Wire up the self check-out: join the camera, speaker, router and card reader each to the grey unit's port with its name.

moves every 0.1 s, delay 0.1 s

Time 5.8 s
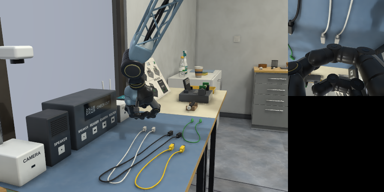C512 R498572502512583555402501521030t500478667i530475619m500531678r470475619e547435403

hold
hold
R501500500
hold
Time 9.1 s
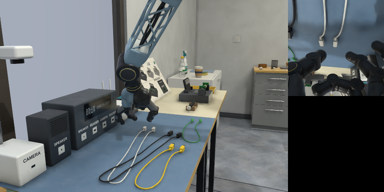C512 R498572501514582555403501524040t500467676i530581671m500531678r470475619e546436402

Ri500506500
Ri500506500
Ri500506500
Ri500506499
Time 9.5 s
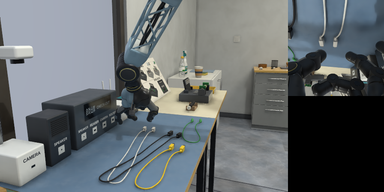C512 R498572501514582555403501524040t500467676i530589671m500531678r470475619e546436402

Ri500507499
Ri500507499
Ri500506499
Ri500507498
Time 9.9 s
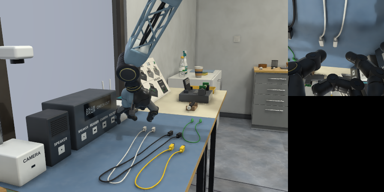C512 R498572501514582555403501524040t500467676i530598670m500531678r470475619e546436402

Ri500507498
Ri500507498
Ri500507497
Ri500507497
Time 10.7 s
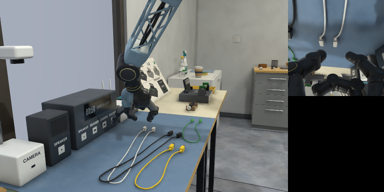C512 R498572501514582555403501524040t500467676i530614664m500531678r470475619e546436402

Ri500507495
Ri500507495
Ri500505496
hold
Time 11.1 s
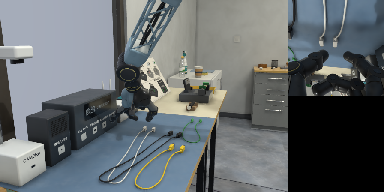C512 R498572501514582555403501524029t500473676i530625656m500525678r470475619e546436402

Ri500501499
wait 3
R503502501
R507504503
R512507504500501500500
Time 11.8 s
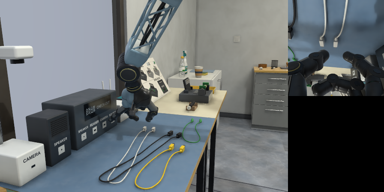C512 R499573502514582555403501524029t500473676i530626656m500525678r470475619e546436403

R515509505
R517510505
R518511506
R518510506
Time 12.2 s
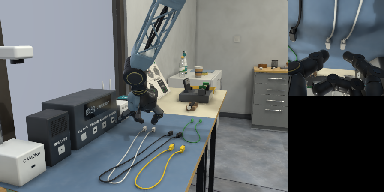C512 R505577504514582555403501525029t500473676i530626656m500525678r470475619e546437403

R517509505
R513507504
R509505503500501500500
R504503502
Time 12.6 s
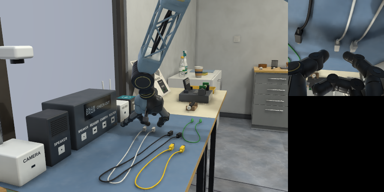C512 R511580506515582555403501525029t500473676i530626656m500525678r470475619e545438404

hold
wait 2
R500502500
R501505500
R501508500499500501500
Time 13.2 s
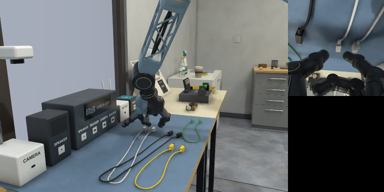C512 R511581506515582555403501525029t500473676i530626656m500525678r470475619e545438404

R501509500498500501500
R501508500
R501507500498500500500
hold
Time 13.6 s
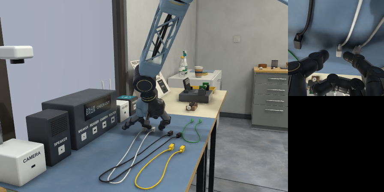C512 R511584506514583554403500526029t500473676i530626656m500525678r470475619e544439406

R501502500m500501500
R502500500m500502500
R503499499m500503500
R503498499t500499500m500502500
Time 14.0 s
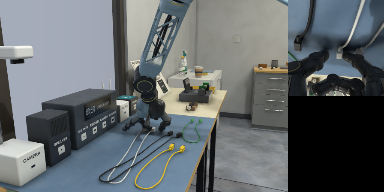C512 R512585506514584553403500525028t500474676i530626656m500525678r470475619e545439407

R503497499m500499500
R503497499
R504498499
R504498499
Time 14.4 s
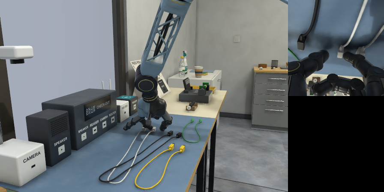C512 R513584505514584553403500525029t500473676i530626656m500525678r470475619e545438407

R504498499
R504498499
R504499499
R503499499
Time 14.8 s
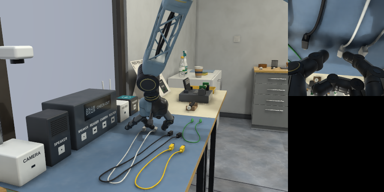C512 R515583505514584553403500525029t500473676i530626656m500525678r470475619e546437406

R503499499
hold
hold
hold
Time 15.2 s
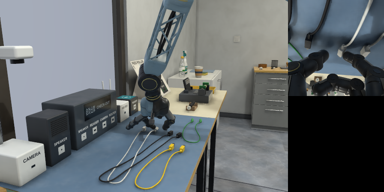C512 R516583504514584553403500525029t500473676i530626656m500525678r470475619e546436406

hold
R501499500
R501499499
R502499499
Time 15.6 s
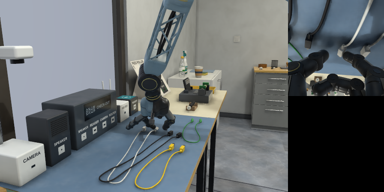C512 R516583505514584553403501525029t500473676i530626656m500525678r470475619e546436406

R502499498
R503499499
R503499499
R503500499
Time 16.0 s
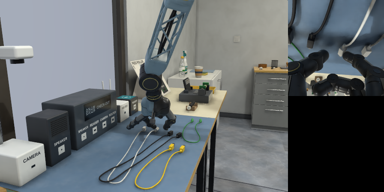C512 R517583504514584553403500525029t500473676i530626656m500525678r470475619e547436405

R503500499
R503500499
R503500499
R503501499
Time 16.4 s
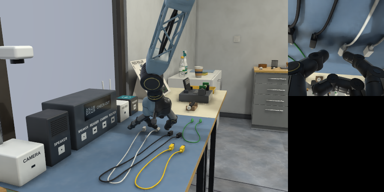C512 R518583504514584553403500525029t500473676i530626656m500525678r470475619e547435405

hold
hold
R501500501
hold
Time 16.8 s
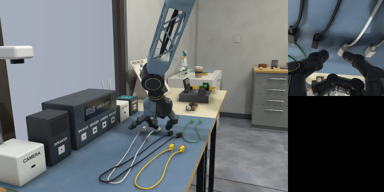C512 R519583503514584553403500525029t500473676i530626656m500525678r470475619e547435404

hold
hold
R500498499
R500496499
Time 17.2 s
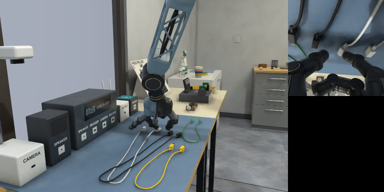C512 R519583503514584553403501525029t500473676i530626656m500525678r470475619e547435404

R501495499
R501496499
hold
hold
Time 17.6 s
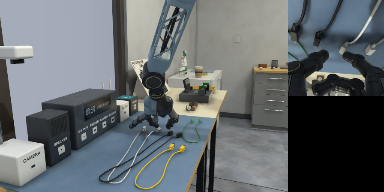C512 R519581503514584553403500525029t500473676i530626656m500525678r470475619e548434404

R500499500
hold
hold
hold
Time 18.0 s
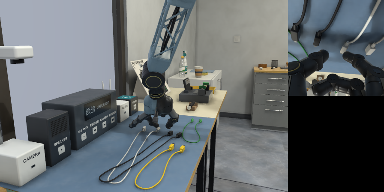C512 R519581503514584553403500525029t500473676i530626656m500525678r470475619e548434404

hold
Rt500514500
hold
hold
hold
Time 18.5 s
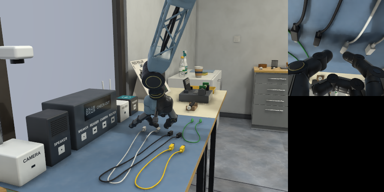C512 R519581503514584553403501525017t500484676i530626656m500525678r470475619e548434404

hold
hold
Rt500501500
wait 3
R501501500
hold
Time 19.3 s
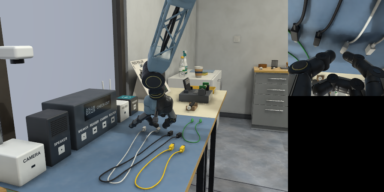C512 R519581503514584553403500525014t500487676i530626656m500525678r470475619e548434404

R502501499
R503501499
R504501498
R504500499
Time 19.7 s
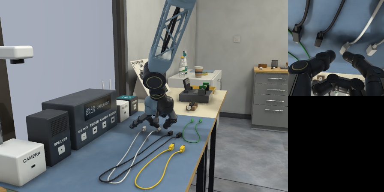C512 R520582503514584553403500525014t500487676i530626656m500525678r470475619e548434404

R503500499
R503501499
R503501498
R503501498
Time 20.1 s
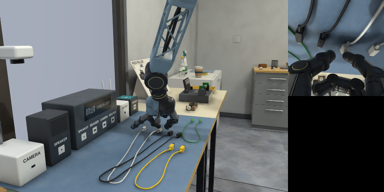C512 R521582502514584553403500525014t500487676i530626656m500524678r470475619e548434403

R503501499
R503502499
R502502499
R502502499
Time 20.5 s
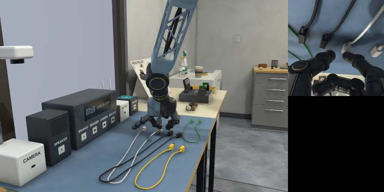C512 R522582502514584553403500525014t500487676i530626656m500525678r470475619e548434403

R502503499
R502503499
R502503499
Rm500500501
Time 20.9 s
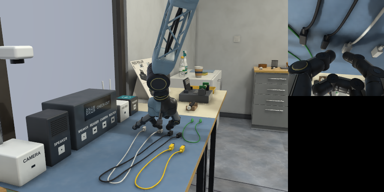C512 R523582501514584553403500525014t500487676i530626656m500524678r470475619e548434402

hold
Rm500501502
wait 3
R501502500m500502501
R501501500
R501499500
R501498500m500502500
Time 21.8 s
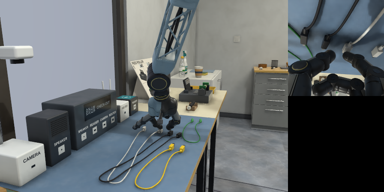C512 R523582501514584553403500525015t500487676i530626656m500525679r470475619e548433402

R501497500m500501499
R500497500m500499499
R500497500
hold
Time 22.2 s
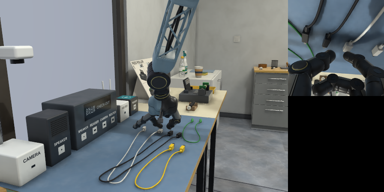C512 R523581501514584553403500525015t500487676i530626656m500525678r470475619e549432402

hold
hold
R498500501500501500500
R495500502500503500500
R492500503500505500500
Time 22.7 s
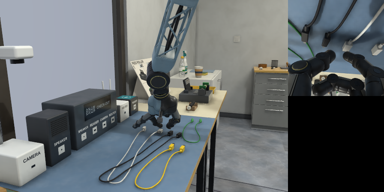C512 R522581502515584553404500527015t500487676i530626656m500525678r470475619e548433403

R489501504500507500500
R488500504500508500500
R489500504500508500500
R491500503500506500500
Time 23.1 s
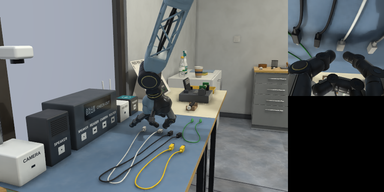C512 R519581503520584551407500536015t500487676i530626656m500525678r470475619e547435404

R494500502500504500500
R496500501
R499500501500501500500
hold
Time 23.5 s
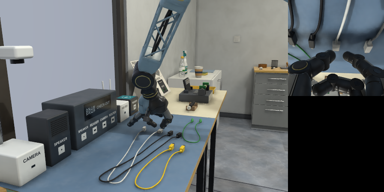C512 R516581503523584550409501540015t500487676i530626656m500525678r470475619e546437406

hold
hold
Rt500486500
hold
hold
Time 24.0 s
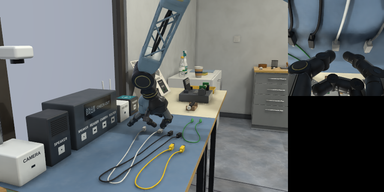C512 R516581504523584550409501541020t500482676i530626656m500525678r470475619e546437406

hold
hold
hold
hold
hold
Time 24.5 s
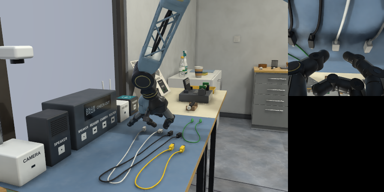C512 R516581504523584550409501541029t500473676i530626656m500525678r470475619e546437406

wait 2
R500501500
R500503500
R500505500
R500505500
R500505500
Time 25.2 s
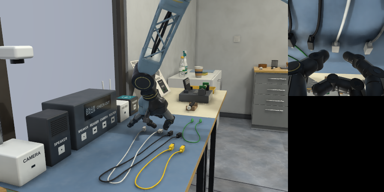C512 R516583504523584550409501541029t500473676i530626656m500525678r470475619e545438406

R500505500
R501506500
R501505500
hold
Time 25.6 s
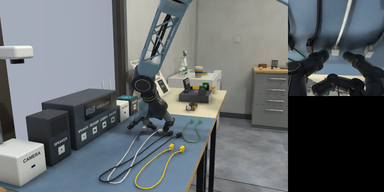C512 R516585504523584550409501541029t500473676i530626656m500525678r470475619e544440406

hold
R500500500
hold
hold
R500501500
hold
R500502500
R500503500t500499499
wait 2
Rt500499501
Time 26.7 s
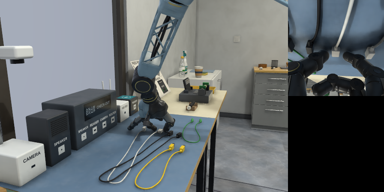C512 R516585504523584550409501541029t500473675i530626656m500525678r470475619e544440406

hold
Rt500499503m500499501
hold
Rt500500503
R500503500t500500502m500500499
R500502500t500499500
Rt500499498
Rt500496498
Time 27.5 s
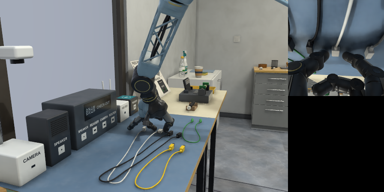C512 R516585503523584550409501541027t500474677i530626656m500524678r470475619e544440406

Rt500495498
Rt500496498
Rt500498499
Rt500499500m500496501
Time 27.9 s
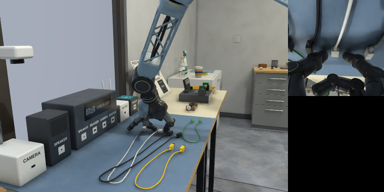C512 R516585503523584550409501541031t500470675i530626656m500524678r470475619e544440406

Rt500505502
hold
Rt500505502m500496501
Rt500506502m500496501
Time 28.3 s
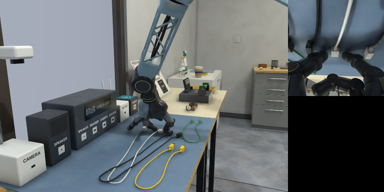C512 R516585503523584550409501541025t500473676i530626656m500521679r470475619e544440406

R500501501t500506501m500494500
Rt500507501m500493498
Rt500508500m500492498
Rt500508500m500492498
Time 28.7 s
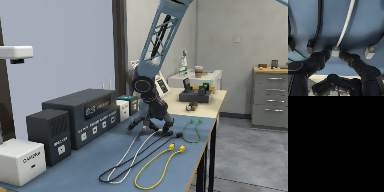C512 R517585503523584550409501541015t500477678i530626656m500515679r470475619e544440406

Rm500492498
Rm500491497
hold
hold
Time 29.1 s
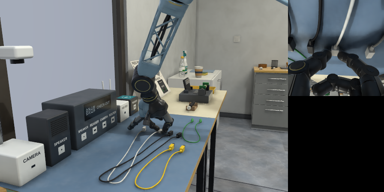C512 R517584503523584550409501541011t500478679i530626656m500513679r470475619e544440406

R499502501m500491497
R499501501
R499498501
R500496501m500491496
R501494501
